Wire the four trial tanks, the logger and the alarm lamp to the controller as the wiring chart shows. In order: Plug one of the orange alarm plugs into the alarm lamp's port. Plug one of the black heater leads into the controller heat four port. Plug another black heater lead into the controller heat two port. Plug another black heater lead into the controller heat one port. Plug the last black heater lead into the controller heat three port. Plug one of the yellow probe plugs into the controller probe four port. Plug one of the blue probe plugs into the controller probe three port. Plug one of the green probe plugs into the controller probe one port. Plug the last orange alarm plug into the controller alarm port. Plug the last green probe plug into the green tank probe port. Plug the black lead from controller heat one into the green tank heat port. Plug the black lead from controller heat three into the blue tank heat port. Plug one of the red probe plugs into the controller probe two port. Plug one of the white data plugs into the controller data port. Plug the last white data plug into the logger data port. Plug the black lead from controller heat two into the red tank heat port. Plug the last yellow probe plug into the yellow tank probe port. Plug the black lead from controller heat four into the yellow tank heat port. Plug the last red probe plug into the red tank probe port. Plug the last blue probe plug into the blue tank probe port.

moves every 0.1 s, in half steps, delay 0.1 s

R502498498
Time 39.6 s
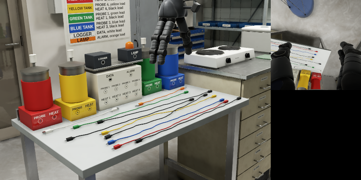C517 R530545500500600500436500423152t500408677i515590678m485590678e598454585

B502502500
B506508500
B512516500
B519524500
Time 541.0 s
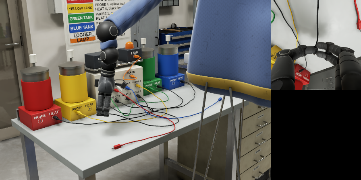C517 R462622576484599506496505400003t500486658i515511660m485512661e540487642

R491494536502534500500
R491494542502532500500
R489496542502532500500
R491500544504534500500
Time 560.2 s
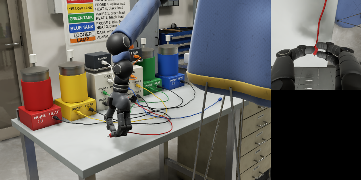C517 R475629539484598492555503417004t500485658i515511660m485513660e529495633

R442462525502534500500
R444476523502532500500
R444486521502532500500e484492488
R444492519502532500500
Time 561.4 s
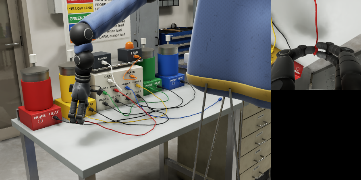C517 R438621555484598507484505401002t500486658i515511660m485512660e517492623

R440496519502532502500e471506469
R440494521502534502500
R440496521502532502500
R444502523502528500500
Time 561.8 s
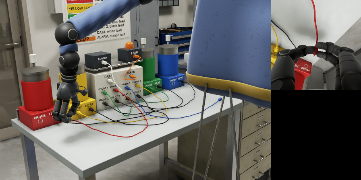C517 R424621560486598512460505408002t500487657i515511660m485512660e511493616

R442508523502526500500
R440518525502524502500
R442526525504522502500
R443530527504522502500e471526453
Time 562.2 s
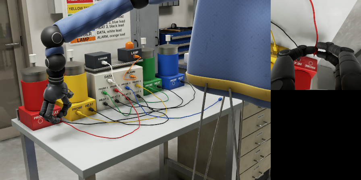C517 R412625566489598515443506418002t500487657i515511660m485512660e505497609

R449530527502522502500
R459528529502522502500
R471520529502514502500
R477514526502508502500
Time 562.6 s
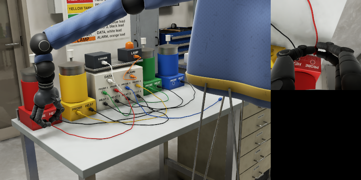C517 R401631573491598517431507428002t500487657i515511660m485512660e500503600

R482508520
R486504514
R490500508
R494500504
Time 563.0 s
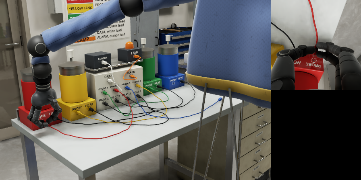C517 R397633577491598518429507430002t500487657i515511660m485512660e498505596

hold
hold
R500496498
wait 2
R500498500
R498498502500498500500
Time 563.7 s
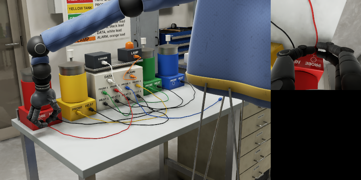C517 R397634578491598518429507430002t500487657i515511660m485512660e498506596

R496498504498498498500
R494496506498498498500
R494496506498496498500
R492496508498496498500
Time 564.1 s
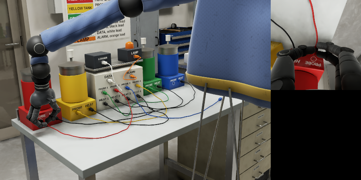C517 R396634579492598517430506429002t500487657i515511660m485512660e498506595

R494498506498498498500
R496498504
R496498504
R494496504
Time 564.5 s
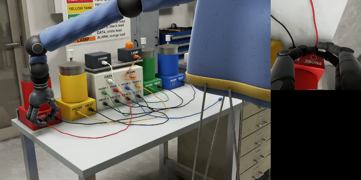C517 R394634581493599515432506427002t500487657i515511660m485512660e497506594

R494496502
R496496502
hold
R498496502
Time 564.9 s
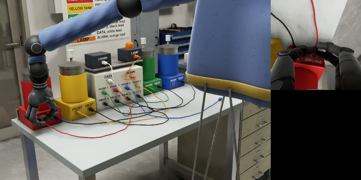C517 R393634582493599515432506427002t500487657i515511660m485512660e496506593

hold
hold
hold
Rt500507496i500493496m500492496
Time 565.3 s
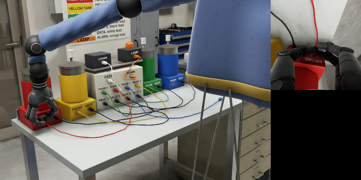C517 R393634583493599515432506427002t500487657i515511660m485512660e496506593

Rt500511494i500489494m500488494
R500498498t500512493m500488493
Rt500513493i500488494m500487493
R500498500i500488493
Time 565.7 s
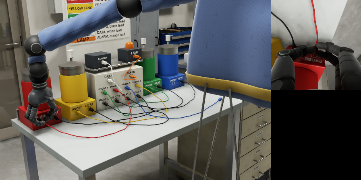C517 R393634583493599515432506427002t500487657i515511660m485512661e496506593

R498498502
R496496504i500487493m500486492
R496496504
R496498504
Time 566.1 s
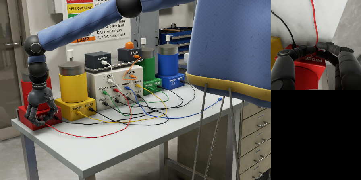C517 R392634583493599515432506427001t500488658i515511661m485512662e496506593

R496498504
R496498504
R496498504
R496496506
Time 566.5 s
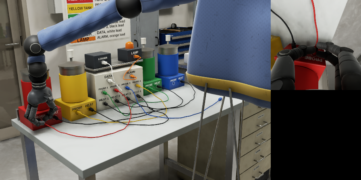C517 R392634584493599515432506427001t500488658i515511661m485512662e496507592

R494496506
hold
R496498504
hold
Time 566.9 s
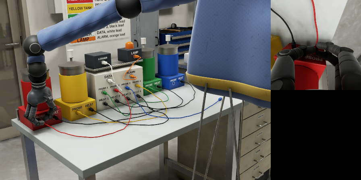C517 R391634584493599515432506427001t500487658i515511661m485512662e495507591

hold
hold
Rt500509496i500490495m500490494
R500498500t500507497i500492495m500492495
R500496498t500505498i500493496m500493496
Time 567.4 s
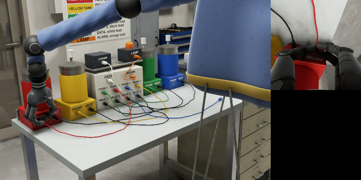C517 R391634584493599515432506427001t500487658i515510662m485512662e495507591

Rt500504498i500494496m500494496
Rt500503499i500495497
Ri500496497m500495497
Rt500503499m500496497
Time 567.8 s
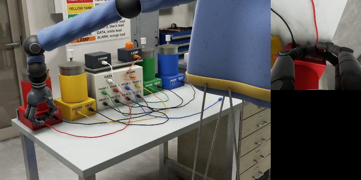C517 R391634584493599515432506427001t500487658i515510661m485512662e495507591

R502498498t500502499
R502496496i500496498
hold
R504496494t500502500i500497498
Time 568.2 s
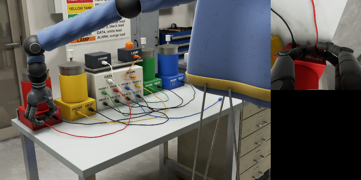C517 R391634584493599516432506427002t500487658i515510661m485512662e496506592

hold
hold
hold
Rt500502499i500498499m500498498
Rt500498499i500503499m500502498
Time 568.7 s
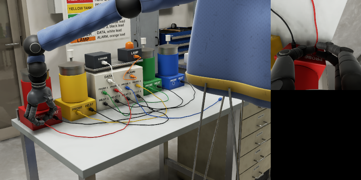C517 R391633584493599515432506427002t500486659i515510661m485512662e496506592

Rt500494500i500508499m500507498
Rt500493500i500510500m500508499
Rt500494500i500508500
hold
Rt500499500
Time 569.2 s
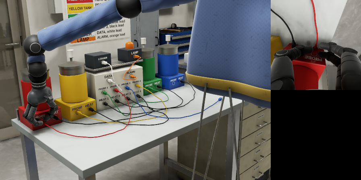C517 R391633584493599515432506427017t500479659i515519660m485519660e496506592

hold
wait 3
R502492496
R504486494
R506480490e498488500
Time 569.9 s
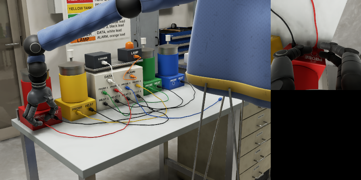C517 R391633584493599515432506427019t500478659i515520660m485520660e496506592

R510474488
R512466484
R524460482
R542454481498502500500
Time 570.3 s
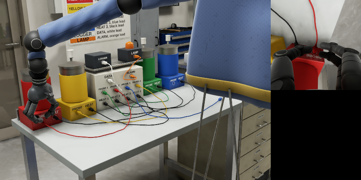C517 R393628582492598516432506427019t500478659i515520660m485520660e497502595

R564450485
R580446486498504498500
R582440496498504498500e547464565
R570438509496504498500e539444555
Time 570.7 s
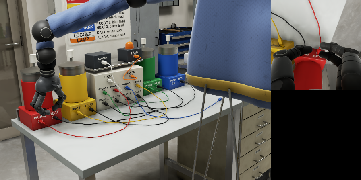C517 R406618578492598515430505428019t500478659i515520660m485520660e504496608

R558436521496504498500e531428545
R553434527496506498500
R551424535498506498500
R551420541498506496500e541414537
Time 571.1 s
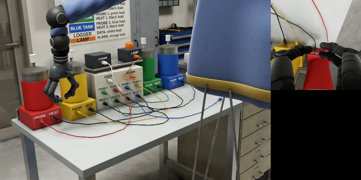C517 R419604582492599514428503431019t500478659i515520660m485520660e514482621

R551420541496506496500
R551418539e549418535
R553426541498504498500e551420531
R549426541498506498500
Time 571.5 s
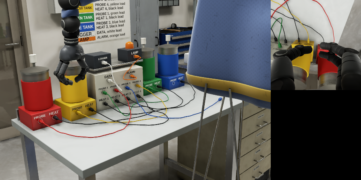C517 R430588591493599512426503433019t500478659i515520660m485520660e525465630

R551438541496506498500e555444531
R551448541496506498500e552434523
R551462539498506498500
R549476539498504498500e553482529
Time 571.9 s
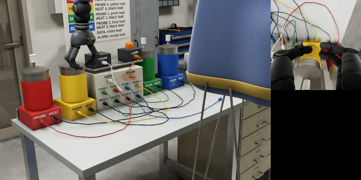C517 R441574601493599511423501436019t500478659i515520660m485520660e537449636

R545486545498504500500
R545492551498506500500
R543498557498506498500e555504531
R541496561498504498500
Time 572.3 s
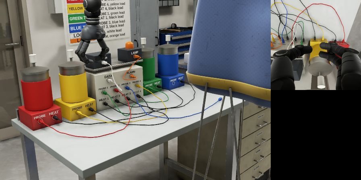C517 R451571611493599509421500439019t500478659i515520660m485520660e549446643

R539496561498504500500
R537494563498506500500e555506527
R535494559498506500500
R529494555498504500500
